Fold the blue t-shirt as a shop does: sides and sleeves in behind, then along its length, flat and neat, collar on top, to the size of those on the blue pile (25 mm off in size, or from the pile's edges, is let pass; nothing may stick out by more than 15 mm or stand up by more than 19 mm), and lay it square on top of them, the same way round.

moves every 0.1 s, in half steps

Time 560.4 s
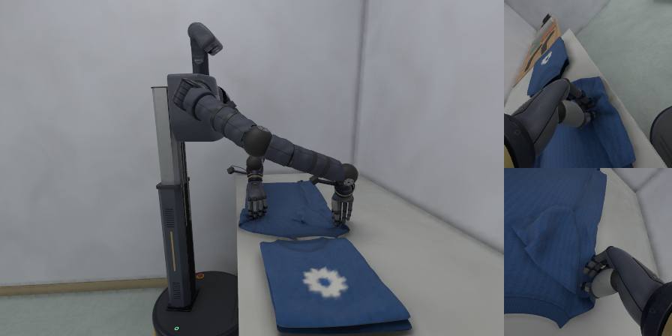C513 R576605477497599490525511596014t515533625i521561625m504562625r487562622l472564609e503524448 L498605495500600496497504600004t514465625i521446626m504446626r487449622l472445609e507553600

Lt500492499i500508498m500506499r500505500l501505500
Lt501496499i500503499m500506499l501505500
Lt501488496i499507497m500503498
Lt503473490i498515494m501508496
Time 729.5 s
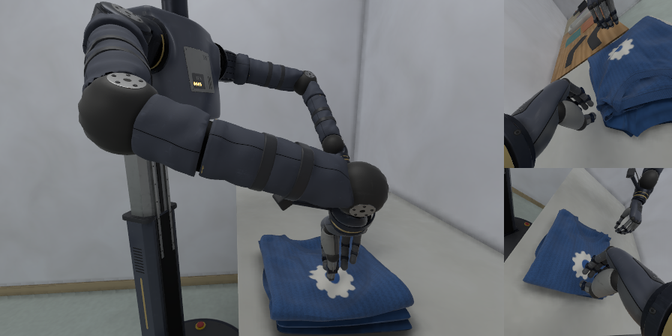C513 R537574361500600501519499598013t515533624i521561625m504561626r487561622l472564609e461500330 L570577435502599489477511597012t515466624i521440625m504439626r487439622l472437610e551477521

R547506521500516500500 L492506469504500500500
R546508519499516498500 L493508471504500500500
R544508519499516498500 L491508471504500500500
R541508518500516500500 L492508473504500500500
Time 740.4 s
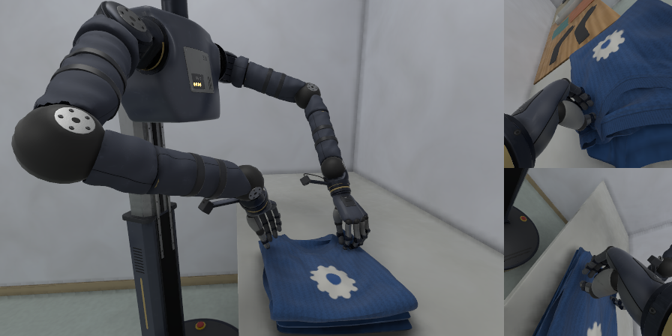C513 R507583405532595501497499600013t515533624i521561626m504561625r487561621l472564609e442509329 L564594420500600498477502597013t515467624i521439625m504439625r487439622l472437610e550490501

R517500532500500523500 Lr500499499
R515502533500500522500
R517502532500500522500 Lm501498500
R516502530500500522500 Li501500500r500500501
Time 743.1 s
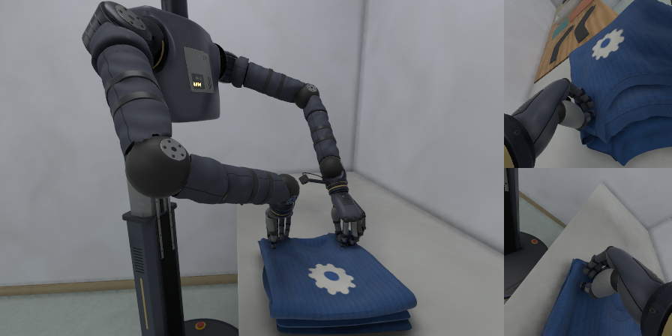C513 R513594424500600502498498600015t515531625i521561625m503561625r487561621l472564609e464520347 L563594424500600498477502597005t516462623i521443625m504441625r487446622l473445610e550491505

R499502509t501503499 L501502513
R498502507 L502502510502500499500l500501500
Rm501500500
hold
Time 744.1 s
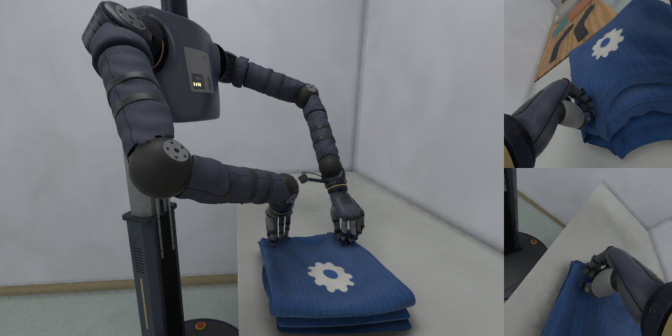C513 R513594426500600502498498600014t515532625i521561625m504561625r487561621l472564609e464521348 L563594426501600498477502597005t516462623i521443625m504441625r487447622l473446610e550490507

R499502513 L501504515
R497502514t501504499 L502504516
R497502514 L502504516
R496504512m501500499e508498505 L502504516
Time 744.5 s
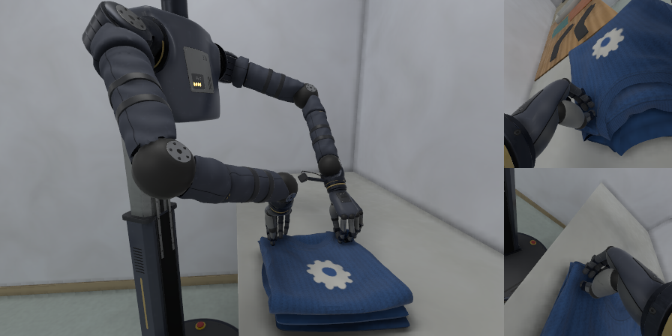C513 R513594428500600502498498600013t515533625i521561625m504561626r487561621l472564609e465521350 L564594429500600498477502597005t516462623i521443625m504442625r487447622l473446610e550490509

R497504510e508498503 L501504515
R499502509 L501504513
R498502507 L502504510
R498502505
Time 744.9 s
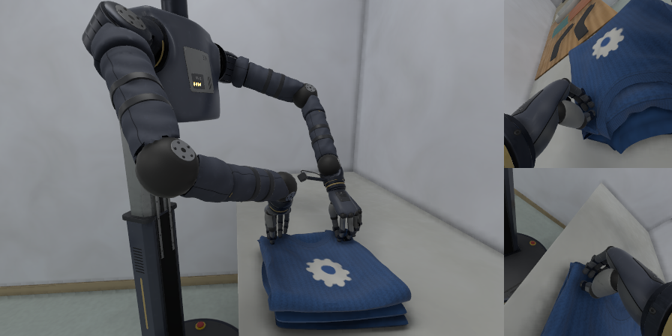C513 R512594430500600501498499600013t515533624i521561625m505560625r487561621l472564609e466521350 L564594431500600498477502597005t516462623i521443625m504442625r487447622l473446610e550490511

hold
hold
hold
Rt502502499
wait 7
Rt502502500
hold
R500502504 L502502506
R500500504 L501500508
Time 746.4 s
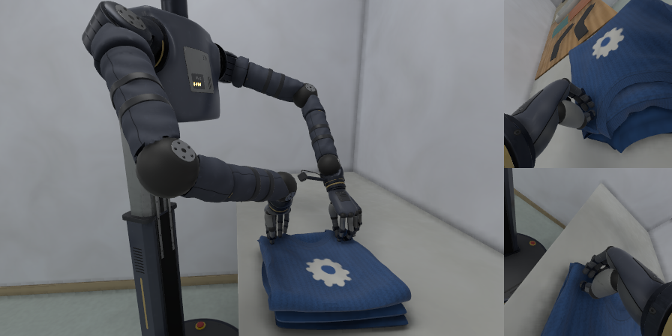C513 R512594430500600502498498600014t515532624i521561625m505560625r487561621l472564609e466521350 L564594431500600498477502597005t516462623i521443625m504442625r487447622l473446610e550490511

R498500507 L502500510
R497500510t501503500 L502502510
R498500511 L501502513
R498500511 L501502513
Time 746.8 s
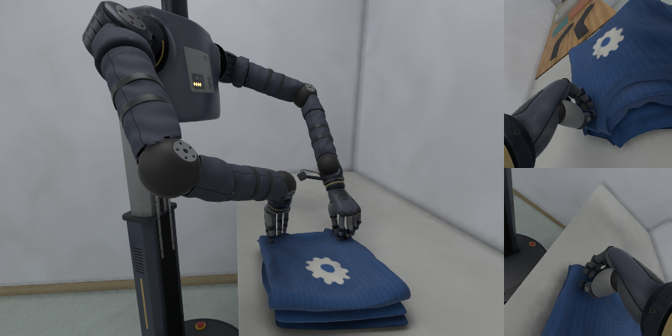C513 R512594432500600502497498600014t516532625i521561625m505560625r487561621l472564609e467521351 L564594433501600498477502597005t516462623i521443625m504442625r487447622l473446610e550490512

R499502509t501503499 L501502513
R499502509 L501502513
R499502509 L502502512
R499500509t500502500 L502502510
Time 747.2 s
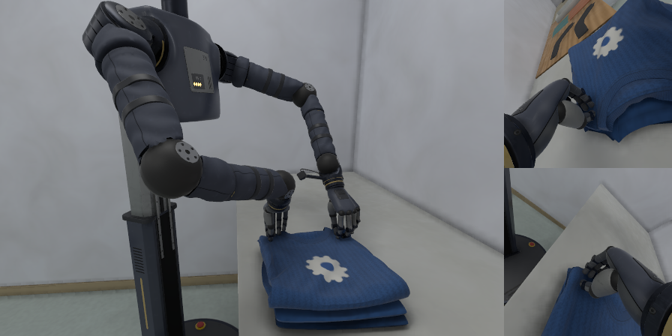C513 R512594434500600502497498600011t516535624i521561625m505560625r487561621l472564609e467522352 L564594435501600498477502597006t516463624i521442626m504442625r487447622l473446610e550489514

R500500504t499501500 L501502508
Rt499500500
hold
Rt499499500
hold
Rt499499500
Rt499499500
hold
Rt499499500
Rt499498500
hold
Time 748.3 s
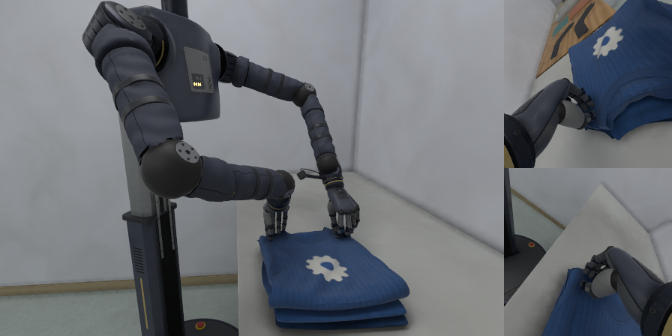C513 R512594434500600502498498600013t515533624i521561625m505560625r487561621l472564609e467522352 L564594436501600498477502597007t516464624i522442626m504441625r487447622l473446610e550489515

hold
R500486500 L501496502l500499500
R500472500 L501488502t499503500i499499499m500498500r500496500l499495500
R501466497 L500484500t499504500i499497499m500497500r500492500l500495499
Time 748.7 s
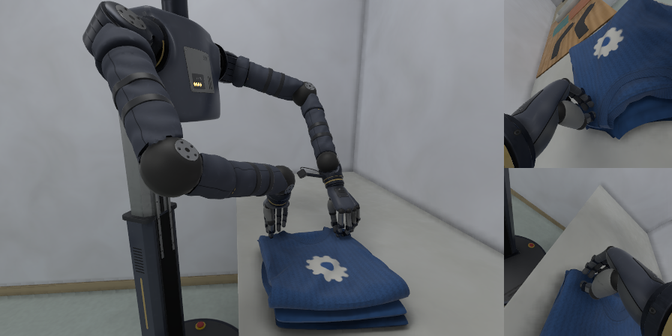C513 R512590434500600502498498600014t515532624i521561625m505560625r487561621l472564609e467521351 L564593436501600499477502597010t515465624i521441625m504440625r487445622l472443609e550488515

R500468496t500501500 L499480498t500504500i500496500m500497500r500492499l500494500
R499474492500500496500 L499480498r500494500l500493500
R497482486500500489500 L500480500r500497500
R493486475499500485500 L498478501
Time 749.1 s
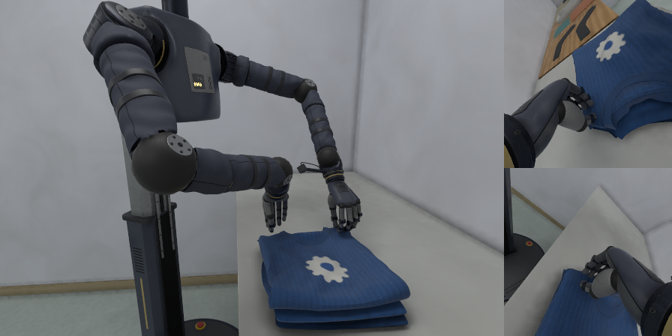C513 R512585431505600502497498600013t515533624i521561625m505560625r487561621l472564609e466519347 L564588436501600498477502597015t515468624i521438625m504438625r487437622l472435609e551485516

R489486466500500483500 L496478500
R487488456499500481500 L489480498
R484490448499500481500 L480480497
R482492443501500480500 L473484497
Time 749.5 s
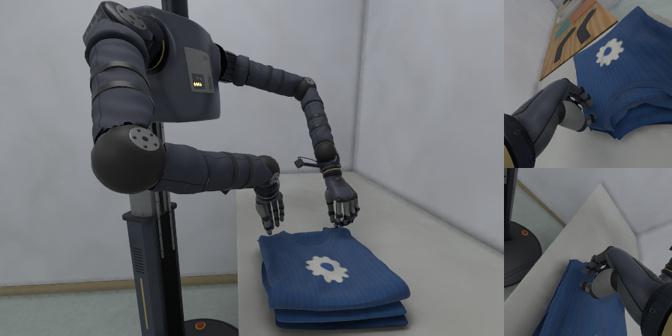C513 R509583421519598501498499600013t515533624i521561625m505560625r487561621l472564609e457515339 L561584436501600499476502597015t515468624i521438625m504438625r487437622l472435609e551483519

R483494440501500480500 L474488499
R481496441498500479500 L473494497500502500500
R483498444498500479500 L473500497500504500500
R485500450500500478500 L471500498
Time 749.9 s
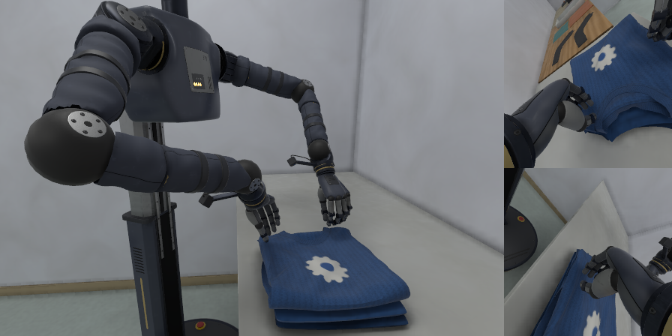C513 R506582409534594501498500600013t515533624i521561625m505560625r487561621l472564609e444510330 L555583435501600498478502598015t515468624i521438625m504438625r487437622l472435609e549485522

R486502454500500478500 L472502500500504500500
R486504458500500478500 L471502498
R486506458501500480500 L473502497500504500500
R487508460501500480500 L471502498
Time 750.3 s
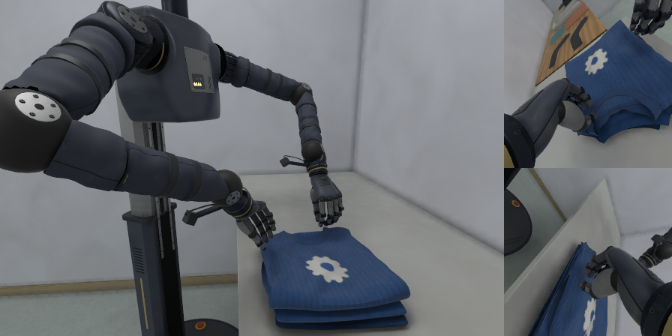C513 R504582400549587501498500600013t515533624i521561625m505560625r487561621l472564609e434504326 L549583435501600499481501598015t515468624i521438625m504438625r487437622l472435609e548488524

R488508464501500480500 L473502497500504500500
R488510468500500483500 L474504499
R488510470500500483500 L476504499500504500500
R489508476502498484500e494478490 L476504499
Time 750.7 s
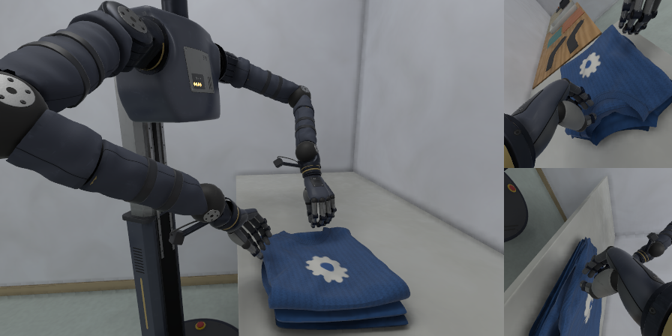C513 R501584393560580502497500600013t515533624i521561625m505560625r487561621l472564609e429499323 L544584435501600499483501599015t515468624i521438625m504438625r487437622l472435609e547491525

R493508475501500485500e491484493 L478504498
R497512475499500485500e470508505 L480506499500502500500
R494512479499500487500e441528519 L480504497
R491510482500500489500e436530523 L480504497500502500500
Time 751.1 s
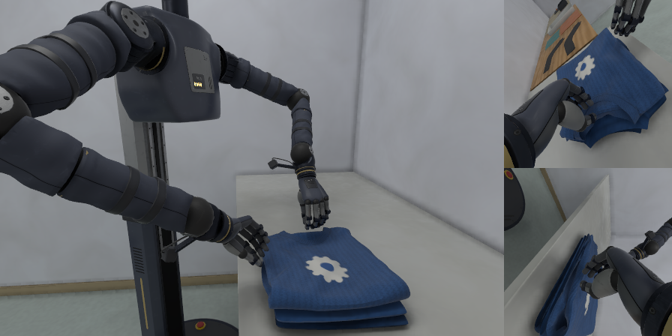C513 R500586388567574502498500600013t515533624i521561625m505561625r487561621l472564609e422500324 L539585434500600499484501599015t515468624i521438625m504438625r487437622l472435609e546494526

R491510482500500489500e448524522 L482504498500502500500
R496506489499500492500 L489502500
hold
hold
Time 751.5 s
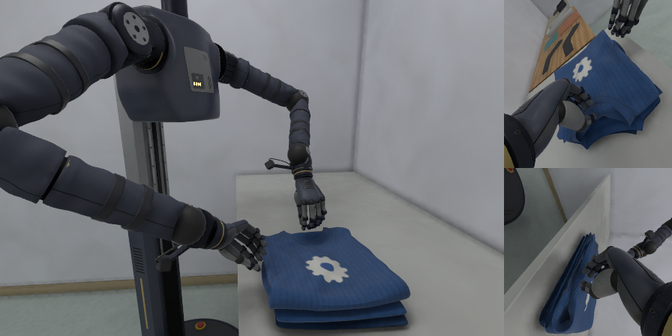C513 R500587386570571501498500600013t515533624i521561625m505561625r487561621l472564609e415503327 L537585434501600499485501599015t515468624i521438625m504438625r487437622l472435609e545495526

hold
R501498515501500497500
R503496531
R507494545
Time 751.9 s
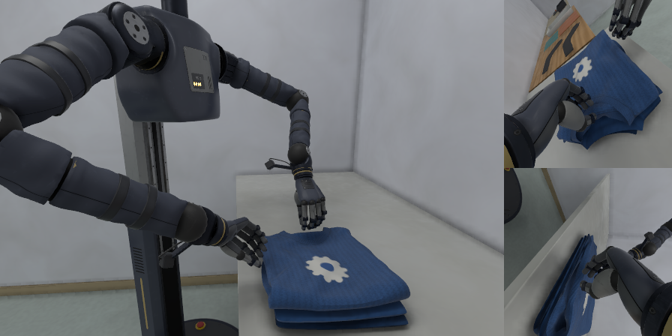C513 R500586390571570502498500600013t515533624i521561625m505561625r487561621l472564609e417504327 L537585434501600499485501599015t515468624i521438625m504438625r487437622l472435609e545495526

R509494550499500498500
R508494555500500496500
R506494554500500496500
R503496559500500496500e572502502
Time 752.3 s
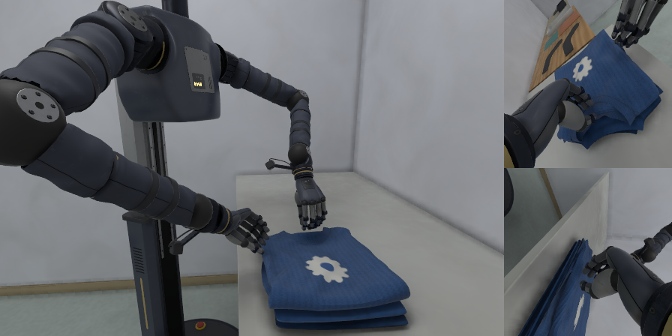C513 R502585402573568501498500600013t515533624i521561625m505561625r487561621l472564609e433502324 L537586434500600499485501599015t515468624i521438625m504438625r487437622l472435609e545495526

R504498565e563516514
R502500568499498498500e562522521
R503500569499498498500
R503500569501500497500
